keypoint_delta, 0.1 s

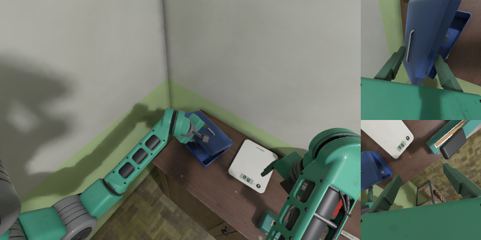R 287 532 130, 0 100 0, 46 0 -89, 104. L 84 658 400, 45 83 34, -66 56 -50, 70. Base. Camera 812, 0 81 58, 100 0 0

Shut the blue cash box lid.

R500500500 L496511498501498500496506497 B500500500
